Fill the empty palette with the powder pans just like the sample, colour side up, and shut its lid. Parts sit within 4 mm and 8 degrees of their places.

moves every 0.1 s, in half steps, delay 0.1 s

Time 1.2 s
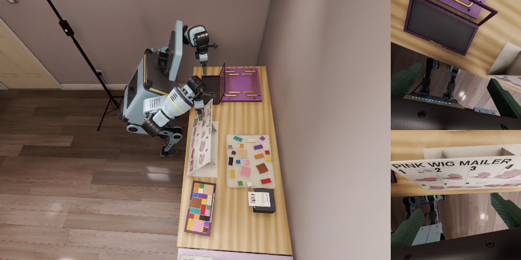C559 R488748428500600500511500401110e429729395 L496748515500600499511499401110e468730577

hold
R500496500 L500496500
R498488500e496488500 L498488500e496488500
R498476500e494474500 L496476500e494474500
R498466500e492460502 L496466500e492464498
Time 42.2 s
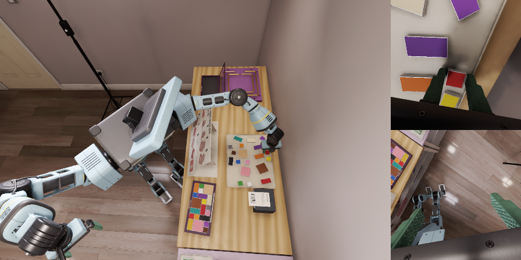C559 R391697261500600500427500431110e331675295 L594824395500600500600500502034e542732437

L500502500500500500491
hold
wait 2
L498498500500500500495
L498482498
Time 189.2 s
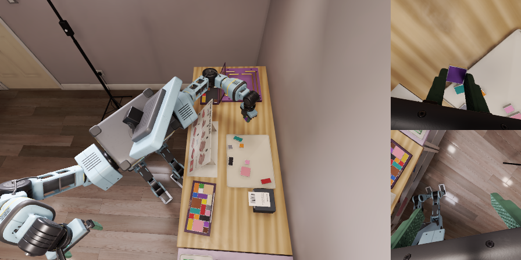C559 R391697261500600500427500431110e331675295 L560795446501600500546499411029e500753497

L430446564500524502500e429482538
L429448567501524504500e424474537
L425454570500522502500e415478533
L424464574500522502500e406488529
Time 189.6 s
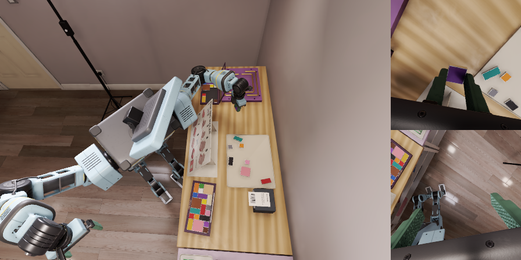C559 R391697261500600500427500431110e331675295 L545784460501600500531500405029e482750505

Re500500500 L425476576500524502500e397482525
L427488579500524502500e393482517
L432506582500522502500e397502506
L436526584500520500500e401518497
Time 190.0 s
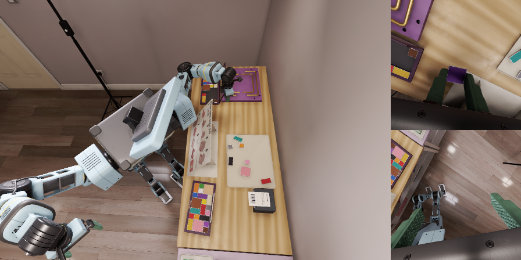C559 R391697261500600500427500431110e331675295 L529779477500600500514500401029e460748509

Re500498502 L446546581500518500500
L458560579502518500500
L465574575502516502500
L473578572500514500500
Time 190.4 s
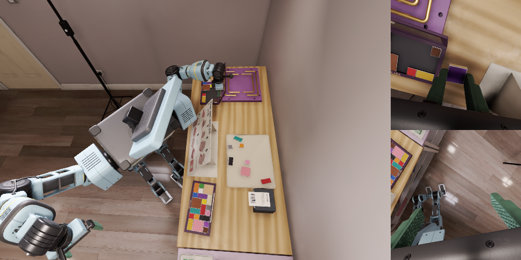C559 R391697261500600500427500431110e331675295 L518790494500600500500500400029e442754506

L480588568500510500500
L489592564502506500500
L499586551
L504576538e506538489
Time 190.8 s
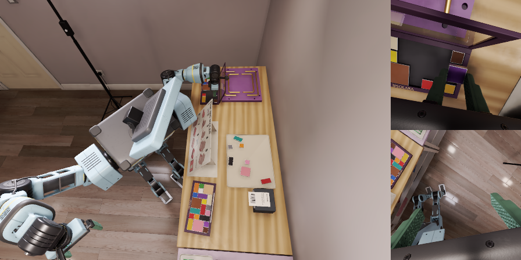C559 R391697261500600500427500431110e331675295 L514809508500600500494500400029e438760503

L507558523
L506540511
L503520505
hold
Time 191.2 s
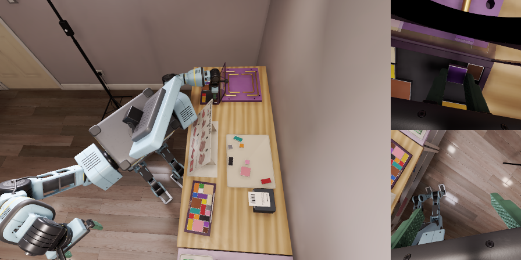C559 R391697261500600500427500431110e331675295 L515821513500600500494500400029e439765502

hold
hold
L502502498
L502506498
L500506498
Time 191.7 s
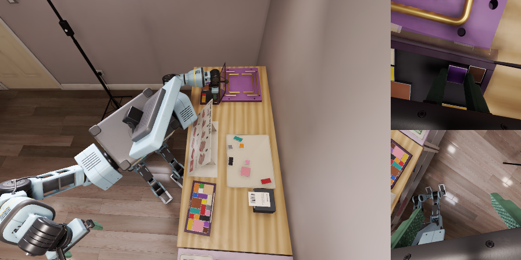C559 R391697261500600500427500431110e331675295 L516821513500600500494500400029e439765502

L500506498
L500506498
L502504500
L503502497
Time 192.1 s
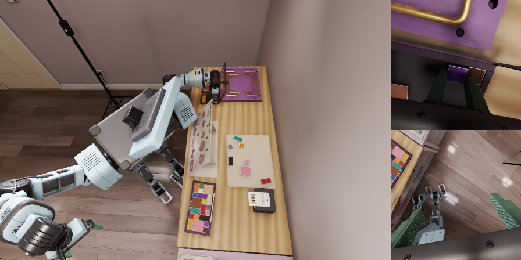C559 R391697261500600500427500431110e331675295 L515823513500600500494500400029e439766501

L507502492
hold
hold
hold
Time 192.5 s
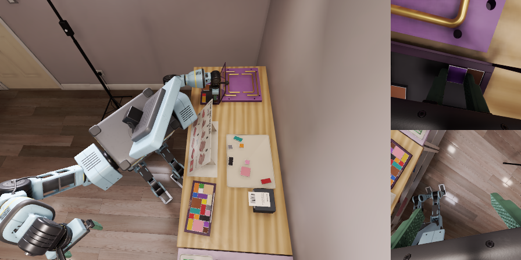C559 R391697261500600500427500431110e331675295 L516823512500600500494500400029e440766502

L502500500500500500540
hold
hold
hold
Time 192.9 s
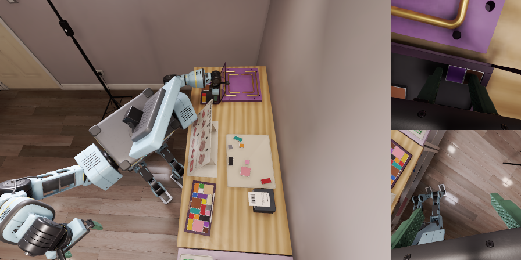C559 R391697261500600500427500431110e331675295 L517823512500600500494500400058e440766502

hold
hold
L500490498
L501470494
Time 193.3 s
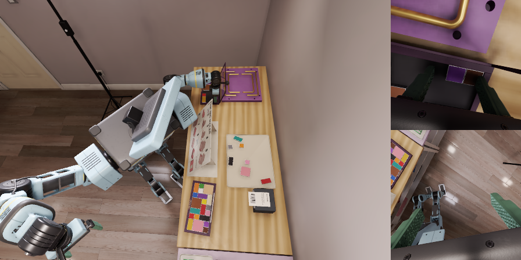C559 R391697261500600500427500431110e331675295 L516823512500600500494500400069e440766502

L503448485
L510430471
L513418456
L515414446498502500500
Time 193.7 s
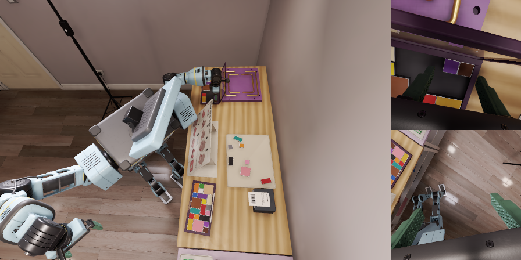C559 R391697261500600500427500431110e331675295 L518810507500600501494501400069e441761504

L517416437
L523416429500502500500e539462518
L528422424500504500500e550446522
L531428419e561452515
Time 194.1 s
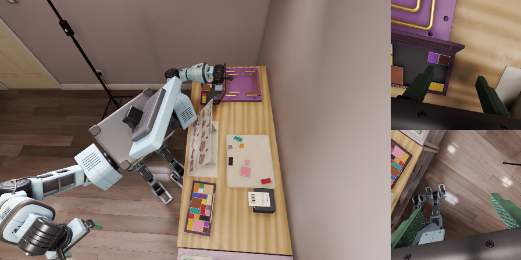C559 R391697261500600500427500431110e331675295 L522792493500600501493501400069e449752507

L534440415498504500500
L538452410
L541466405500504500500
L542482401500504500500
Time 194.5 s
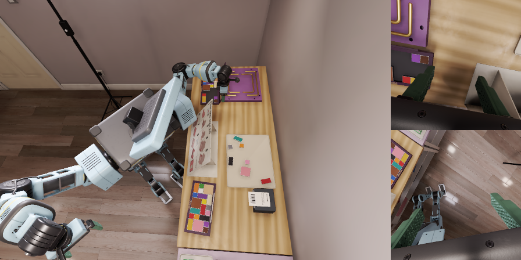C559 R391697261500600500427500431110e331675295 L529780474500600500490500400069e467747509

L541496399498504500500
L541508399498504500500
L537520400500506500500
L533530399
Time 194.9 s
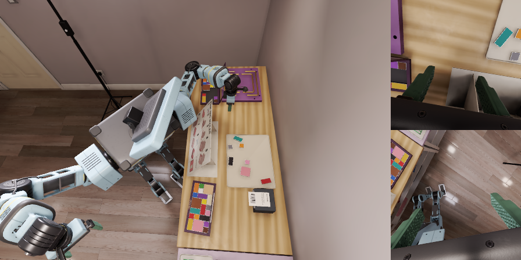C559 R391697261500600500427500431110e331675295 L538780452500600500487500401069e488744504

L529536397498504498500
L525542398498506498500
L523544399
L523546401500504500500e583492439
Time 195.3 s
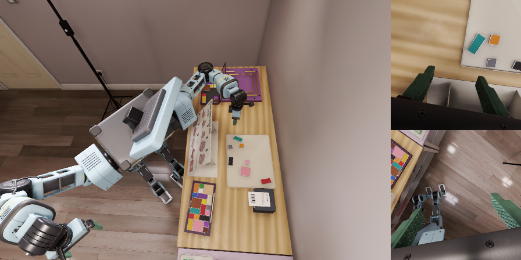C559 R391697261500600500427500431110e331675295 L544788430500600500483500401069e507741494

L523546399500504500500
L520546397498504498500
L518546396498506498500
L517548398e572470408
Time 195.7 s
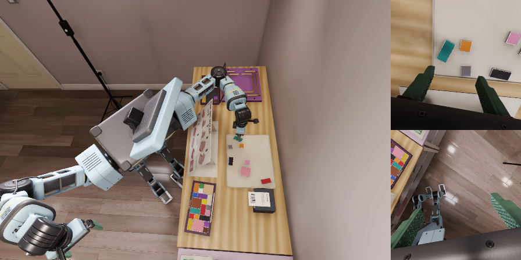C559 R391697261500600500427500431110e331676295 L549798408500600500480500402069e525737478

L518546398500504500500e566466401
L518542398498504498500e557468395
L517542400498504498500e546474394
L518540398e539480387
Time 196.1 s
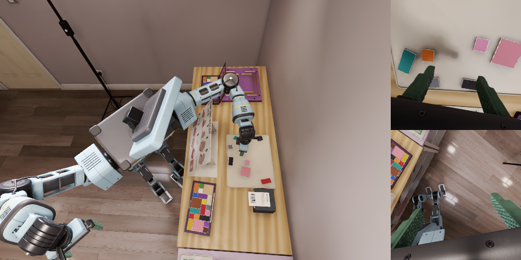C559 R391698261500600500427500431110e331675295 L552808386500600501477501403069e537730455

L518540404498502500500e530482385
L514538415500502500500
L512532434
L507532457e504498446
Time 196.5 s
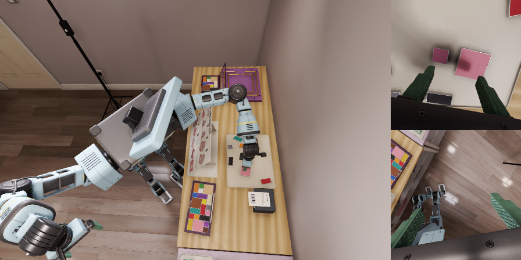C559 R391697261500600500427500431110e331675295 L555816366500600501476501403069e542729433

L504524479e502496463
L502510491e500496484
hold
hold
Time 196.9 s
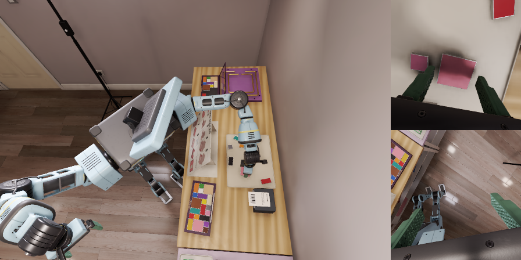C559 R391697261500600500427500431110e331675295 L556820362500600500476500403069e542728428

hold
hold
L497510503500502500500
L495518503
L497520503
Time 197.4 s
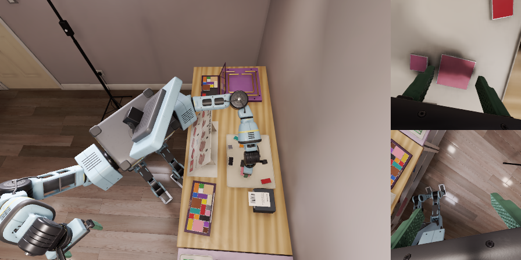C559 R391697261500600500427500431110e331675295 L556821363500600500475500403069e542729428

L498516500
L498510500
L498506500
hold
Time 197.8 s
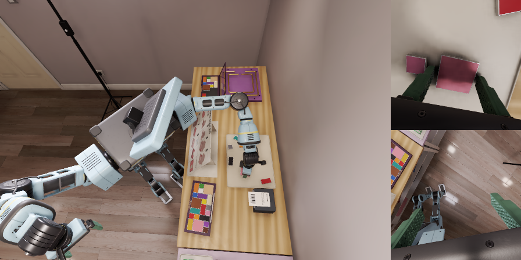C559 R391697261500600500427500431110e331675295 L555824363500600500475500403069e542730427

hold
hold
L500500500500500500486
hold
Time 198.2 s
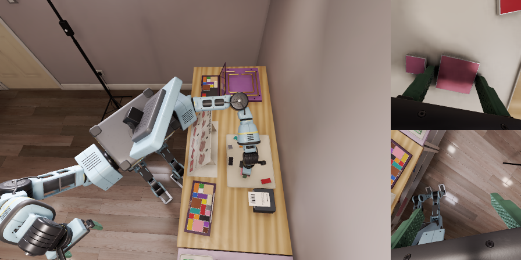C559 R391697261500600500427500431110e331675295 L555825363500600500475500403067e542730427

hold
hold
L502490502
L505474505500500500495
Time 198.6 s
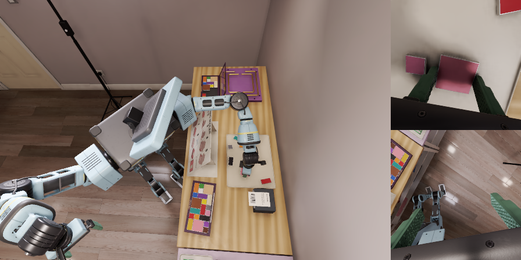C559 R391697261500600500427500431110e331675295 L555824363500600500475500403059e542729428

L511462524
L518462555
L520464582
L518468599500498500500
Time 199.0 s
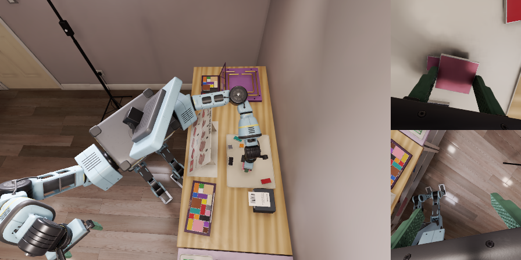C559 R391697261500600500427500431110e331675295 L559816373500600500475500403059e541726440

L511470606500496500500
L505472607
L503472608500496500500
L501468608
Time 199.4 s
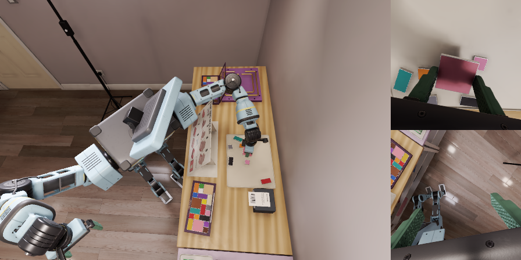C559 R391697261500600500427500431110e331675295 L560809396501600499478499403059e533730465

L496464605502496502500
L492462604502496502500
L487460601502496500500e429562577
L483458600502494500500e426558565
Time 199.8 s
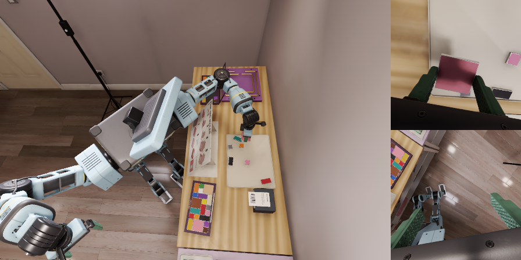C559 R391697261500600500427500431110e331675295 L559801419500600499480499402059e518743485

L477458599e426554555
L470456595502496502500e430550544
L467454593502494502500e429540540
L465452594e429516540
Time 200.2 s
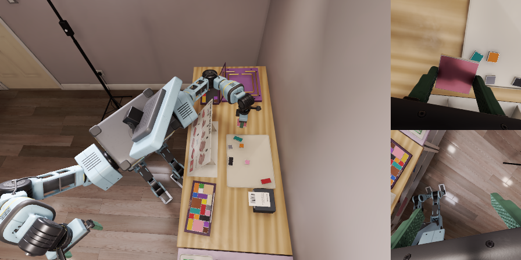C559 R391697261500600500427500431110e331675295 L553792439500600499484499401059e502754495

L461452593502496500500e425490543
L455450592502494500500e420472544
L448454591500494502500e413466542
L444462590500496502500e409474534
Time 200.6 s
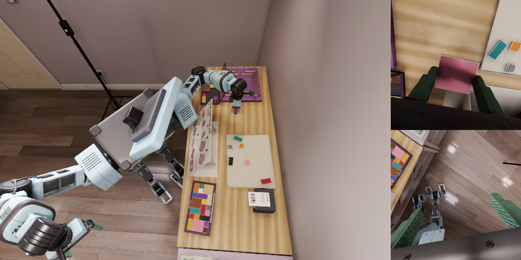C559 R391697261500600500427500431110e331675295 L543782459500600499488499401059e485751504

L440474589502496500500e402476530
L435486586502496500500e398484518
L434504584500496502500
L436524582500496502500
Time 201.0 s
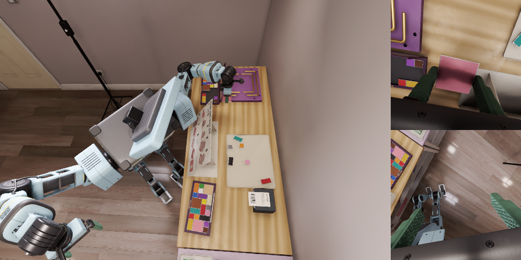C559 R391698261500600500427500431110e331676295 L529779478500600500490500400059e463748509

L437540577500496500500
L438556573500496500500
L443566566
L450576560502496500500
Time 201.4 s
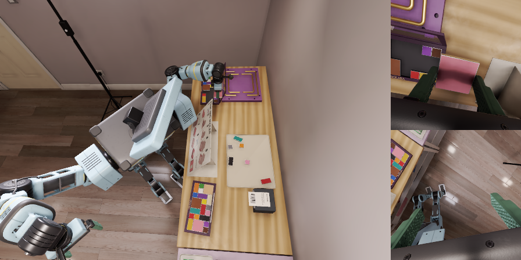C559 R391697261500600500427500431110e331675295 L516790494500600499493499400059e442754506

L457584555
L462588551
L469586546
L476580540500500500500
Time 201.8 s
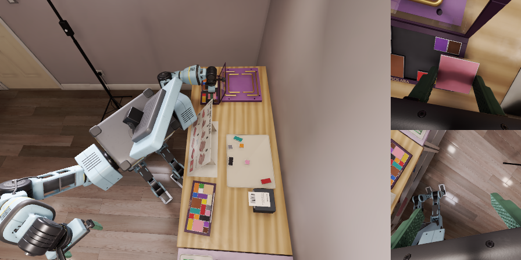C559 R391697261500600500427500431110e331675295 L508809505500600500494500400059e431761501

L482568531
L490548519
L494528510
hold
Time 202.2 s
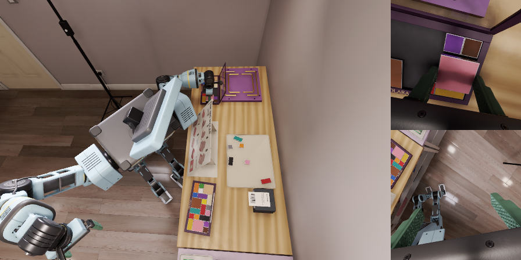C559 R391697261500600500427500431110e331675295 L505820509500600500494500400059e428764498

L500502500
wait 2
L502502500
L502506500
L500508500
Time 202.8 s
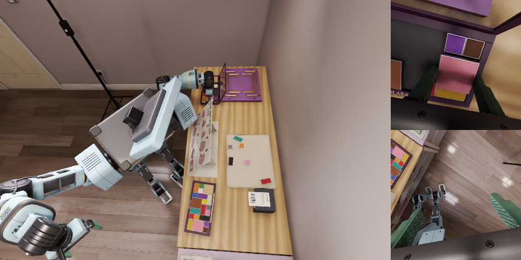C559 R391697261500600500427500431110e331675295 L505821509500600500494500400059e429765498

L500508500
L500506500
L502504498
L501502496
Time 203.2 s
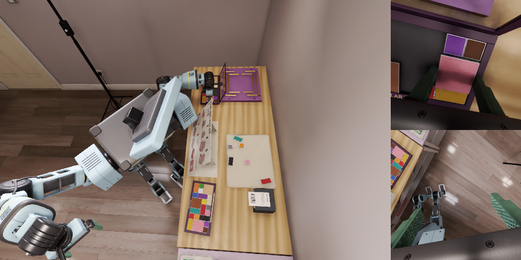C559 R391697261500600500427500431110e331675295 L505823509500600500494500400059e429765498

L501500494
hold
L499500496
hold
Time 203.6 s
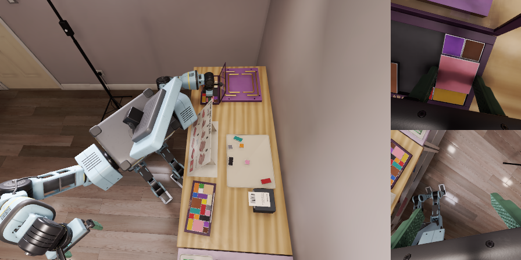C559 R391697261500600500427500431110e331675295 L505823509500600500494500400059e429765498

hold
L499500496498500500515
L499500496498500500506
hold
hold
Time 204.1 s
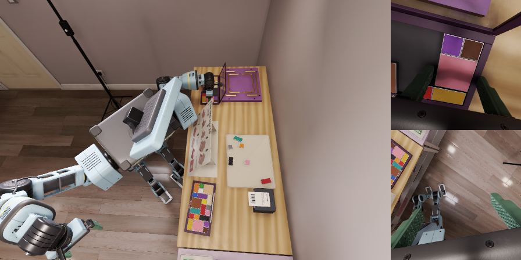C559 R391697261500600500427500431110e331675295 L505823508500600500494500400065e429766498

hold
hold
L502490500
L503474497
L506452489
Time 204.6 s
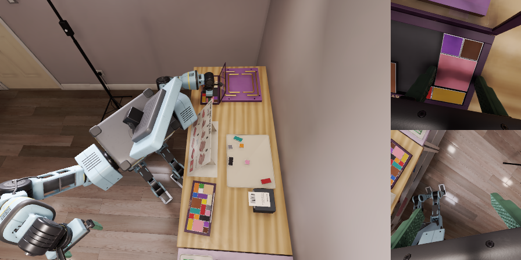C559 R391697261500600500427500431110e331675295 L505821508500600499494499400065e429764499

L513434477
L523422464500502500500
L533418456500508500500
L542418450500516500500
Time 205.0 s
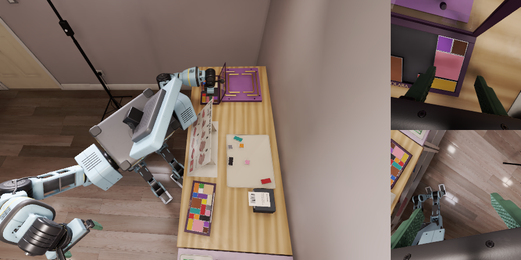C559 R391697261500600500427500431110e331675295 L509807502500600500493500400065e433758502

L550422446500524500500
L557432442500530500500
L564442435500534500500e590482519
L564454429498536500500
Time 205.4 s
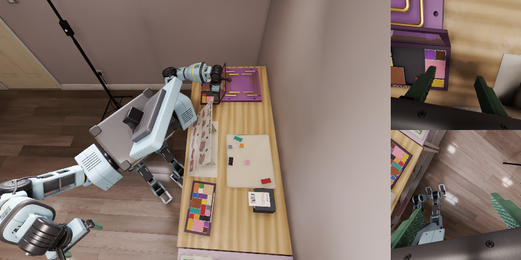C559 R391697261500600500427500431110e331675295 L520791490500600500474500403065e449753507

L566464426500536500500
L561478425500538502500
L557490422500538500500
L548502420498536500500
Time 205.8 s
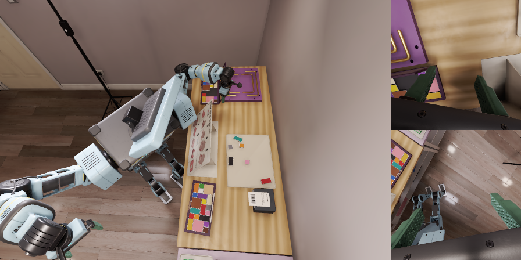C559 R391697261500600500427500431110e330675295 L534784474499600500448500414065e470749508

L537506418498536498500
L529510416500538498500
L522516415500538500500
L518522414500536500500
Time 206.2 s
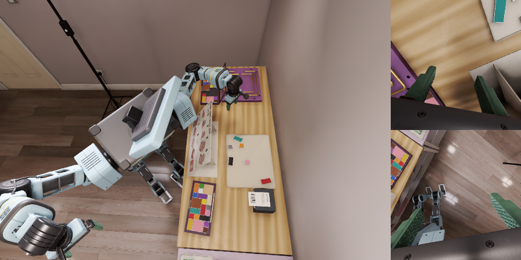C559 R391697261500600500427500431110e330675295 L541786456500600500427500432065e486747504

L511526412500536498500
L505528411500536498500
L499528410498538500500
L493528411498538500500
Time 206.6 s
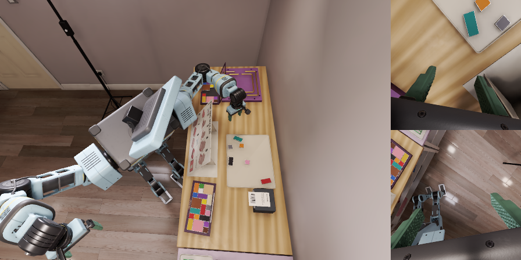C559 R391697261500600500427500431110e330675295 L543791437500600500411500454065e500744498

L491530412500536500500
L489532410500536500500
L486534407498536500500
L484538401498536500500
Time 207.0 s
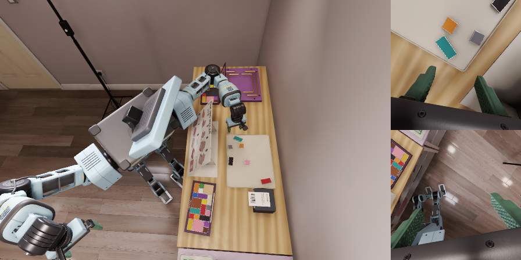C559 R391697261500600500427500431110e330675295 L541798418500600500402500481065e516740488

L484538399498536500500
L484542401500534500500
L484548407500532498500
L481550414498526498500
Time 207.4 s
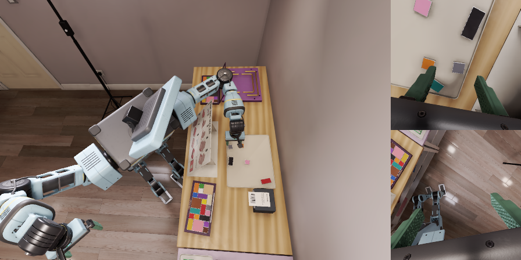C559 R391697261500600500427500431110e330675295 L538807396500600501400500507065e531734468

L484550426498518500500e544484411
L490546443498510500500e532482421
L496536462e520484442
L498522480e510486463
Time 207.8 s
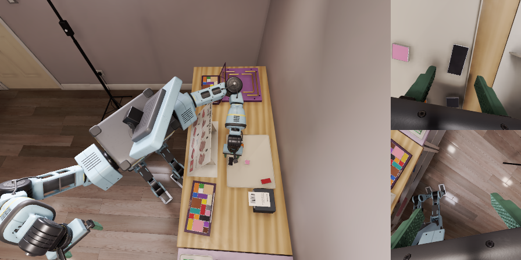C559 R391697261500600500427500431110e331675295 L535818382500600500402500519065e539730451

L497512495e503496487
hold
hold
hold
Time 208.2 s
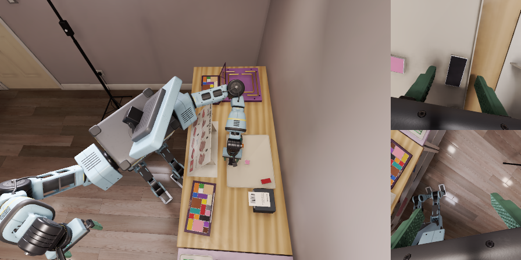C559 R391697261500600500427500431110e331675295 L534820380500600499402500519065e539730449

L500510502500500500473
L500520502
L500522502
L502516502
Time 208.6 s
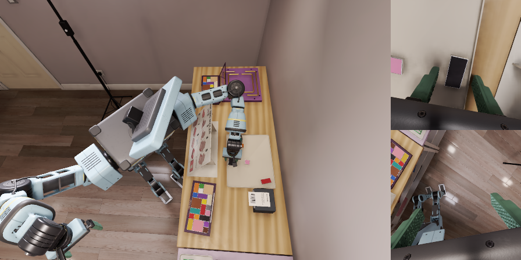C559 R391697261500600500427500431110e331675295 L534823381500600500402500518041e540731448

L500510500
L498506500
hold
hold
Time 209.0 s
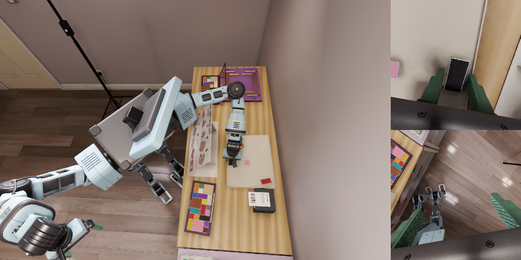C559 R391697261500600500427500431110e331675295 L534824381500600499402500518037e540731448

L500502500500500500487
hold
hold
hold
L501492504
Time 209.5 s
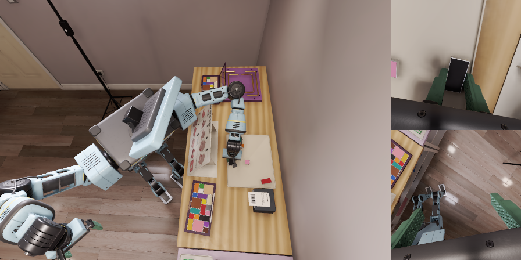C559 R391697261500600500427500431110e331675295 L534824381500600499402500518029e540731448

L502476508500500500495
L503460522500498500500
L508448545500494500500
L513442567500488500500
